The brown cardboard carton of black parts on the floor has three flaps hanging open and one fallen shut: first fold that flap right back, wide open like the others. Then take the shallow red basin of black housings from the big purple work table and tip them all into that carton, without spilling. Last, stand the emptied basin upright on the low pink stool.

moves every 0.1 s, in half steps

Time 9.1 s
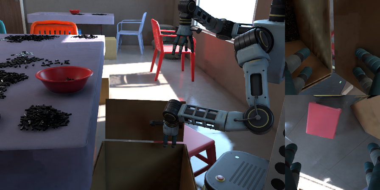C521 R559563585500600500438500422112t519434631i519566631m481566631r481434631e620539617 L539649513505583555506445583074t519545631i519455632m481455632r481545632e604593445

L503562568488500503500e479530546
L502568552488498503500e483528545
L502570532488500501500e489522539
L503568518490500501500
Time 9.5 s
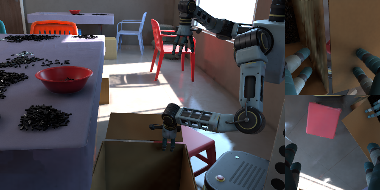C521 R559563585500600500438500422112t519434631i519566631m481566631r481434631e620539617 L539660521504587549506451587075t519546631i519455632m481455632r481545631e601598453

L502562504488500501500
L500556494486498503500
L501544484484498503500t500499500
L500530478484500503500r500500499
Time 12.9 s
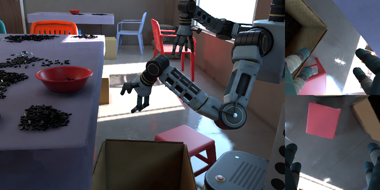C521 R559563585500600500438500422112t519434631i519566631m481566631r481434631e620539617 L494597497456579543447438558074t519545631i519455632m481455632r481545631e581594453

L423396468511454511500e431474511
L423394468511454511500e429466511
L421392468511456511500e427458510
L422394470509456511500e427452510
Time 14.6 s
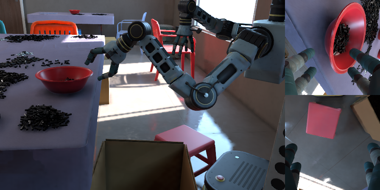C521 R559563585500600500438500422112t519434631i519566631m481566631r481434631e620539618 L461564485428566520436425517054t519534631i519465631m481465631r481534631e556578457

L457550511t500499500i500502500m500502500r500498500
L461548511t500491498i500515497m500515497r500485497e496500506
L469540508t500496500i500505500m500505500r500495500e498492494
L476532506e497492492
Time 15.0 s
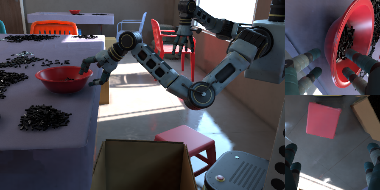C521 R559563585500600500438500422112t519434631i519566631m481566631r481434631e620539618 L454573487428567520435425517034t519526630i519475630m481475630r481524630e555578458

L488518503t500493499i500511498m500511498r500489498
L496508502t500482493i500528489m500528489r500473489
Lt500501500i500499500m500499500r500502500
L502498500500498500500t500506502
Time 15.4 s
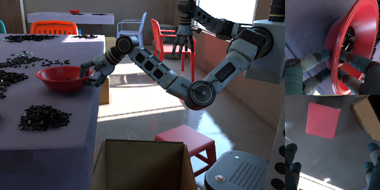C521 R559563585500600500438500422112t519434631i519566631m481566631r481434631e620539618 L452575488428566520436425517007t519514627i519491626m481491626r481510626e555577457

Li500483505m500484505r500517505
Li500491502r500509502
Li500497501r500503501
hold
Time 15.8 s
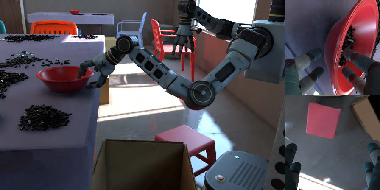C521 R559563585500600500438500422112t519434631i519566631m481566631r481434631e620539618 L452575488428567519435425516033t519524631i519475631m481476631r481525631e555577457

Lt500495500i500504500m500504500r500496500
Li500505500r500495500
Lt500495500r500495500
Lt500495500i500505500m500504500r500495500
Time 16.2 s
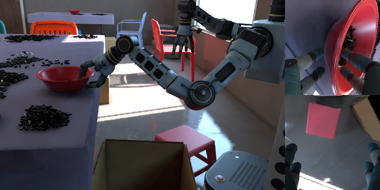C521 R559563585500600500438500422112t519434631i519566631m481566631r481434631e620539618 L452575488428567519435425516024t519519631i519479631m481479631r481521631e555577457

Lt500495500i500505500m500504500r500495500
Lt500495500m500504500r500495500
Lt500495500i500505500m500504500r500495500
Lt500495500i500504500m500504500r500495500
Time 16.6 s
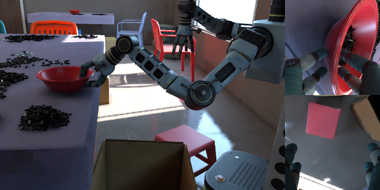C521 R559563585500600500438500422112t519434631i519566631m481566631r481434631e620539618 L452575488428567519435425516014t519514631i519484631m481484631r481516631e555577457

Lt500495500i500504500m500504500r500495500
Lt500495500i500505500m500504500r500495500
Lt500495500m500504500r500495500
Lt500497500i500505500m500504500r500495500
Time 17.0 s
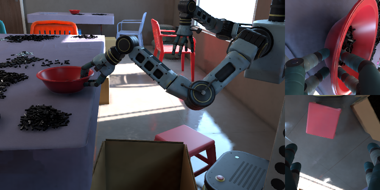C521 R559563585500600500438500422112t519434631i519566631m481566631r481434631e620539618 L452575488428567519436425516003t519508631i519489631m481488631r481510631e555577457

L502496500t500501500i500500501m500504500r500495500
L502484500m500504500r500495500
L502470500t500494498i500507497m500505498r500494498
L502452502t500482491i500526486m500523487r500477486
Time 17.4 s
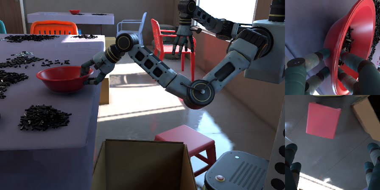C521 R559563585500600500438500422112t519434631i519566631m481566631r481434631e620539618 L452573488428567519435425516002t519507631i519489632m481490631r481507632e554577457

L504440502t500472482i500539471m500537472r500463470
L504442500t500470478i500543463m500541465r500459462
L504450498t500471479i500542464m500539467r500460463
L504468500t501473481
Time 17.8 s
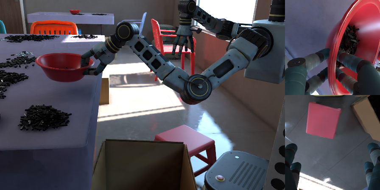C521 R559563585500600500438500422112t519434631i519566631m481566631r481434631e620539618 L452564488428567519435426516000t518504629i519491631m481493630r481505630e551572457

hold
hold
hold
L524496504500506502500
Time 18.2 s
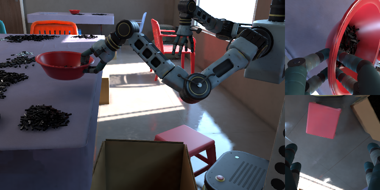C521 R559563585500600500438500422112t519434631i519566631m481566631r481434631e620539618 L452563488428567519435426516000t518504630i519491631m481493629r481505630e550571457

L549494508500512502500
L579490516500520502500e533534485
L602488520500524500500e539540487
L620490525500528500500
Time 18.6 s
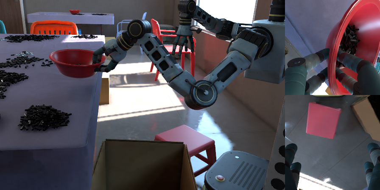C521 R559563585500600500438500422112t519434631i519566631m481566631r481434631e620539618 L466561491430566527438425523000t518504630i519491631m481493629r481505630e555576454

L630492526502532500500
L634506524504532498500
L632522520508530495500
L623548515511526491500e581570516
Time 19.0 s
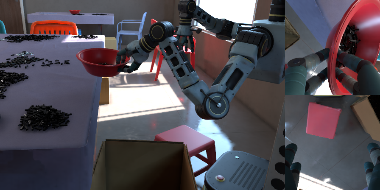C521 R559563585500600500438500422112t519434631i519566631m481566631r481434631e620539618 L488563495436566541443425532000t518504630i519491631m481493629r481505630e566585453

L613570508515524489500
L598592503519518487500
L584606500523514486500
L572618495525508484500
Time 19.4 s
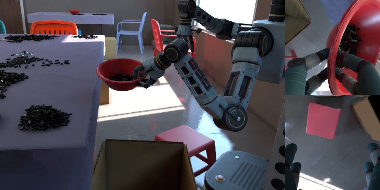C521 R559563585500600500438500422112t519434631i519566631m481566631r481434631e620539617 L504579496446564554441425529000t518504629i519491631m481493629r481505630e584598458

L561624489527506484500e626540543
L553628486527504484500e616526544
L549630484527502484500e601516543
L547630484527500482500e587506540
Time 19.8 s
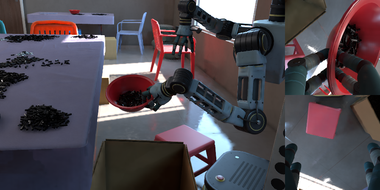C521 R559563585500600500438500422112t519434631i519566631m481566631r481434631e620539617 L513601494453559566434427518000t518504629i519491630m481493629r481505630e605603465

L547628482529498480500e573502535
L543622481530494478500m500538469e555500532
L540616477534490477500e540500527
L534600473534486477500e524500524
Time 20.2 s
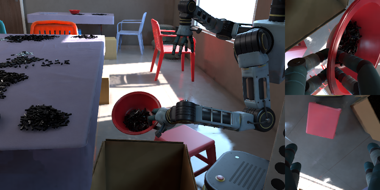C521 R559563585500600500438500422112t519434631i519566631m481566631r481434631e620539617 L520622490458551575425434502000t518504629i519492630m481493629r481505630e616603471

L530586474536484475500
L522570472534482475500
L518560473534480475500
L514552473534480475500
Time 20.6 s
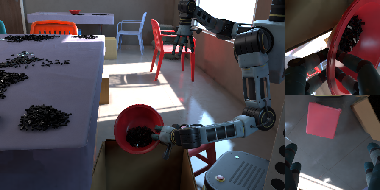C521 R559563585500600500438500422112t519434631i519566631m481566631r481434631e620539617 L524634486456540580417448481000t518504629i519492630m481494629r481506630e617604473

L512546477534482475500
L510534479534484475500
L507522481536486475500
L505506482536488475500e480504498
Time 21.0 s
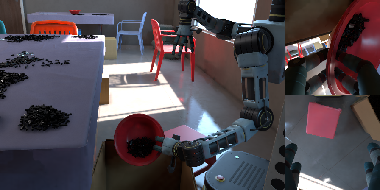C521 R559563585500600500438500422112t519434631i519566631m481566631r481434631e620539617 L525640482453529583413467463000t518504629i519492630m481494629r481506630e615604473

L501494484538490475500e478504498
L499480486538494475500e478504496
L495468488538496475500e477502492
L493462488540496475500
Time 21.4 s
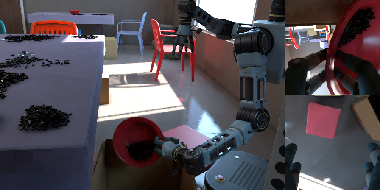C521 R559563585500600500438500422112t519434631i519566631m481566631r481434631e620539617 L524637479453517587411490455000t518504629i519492630m481494629r481506630e612605472

L493462488540496477500
L495464488543498481500
L497468486543498483500
L499470486545498485500
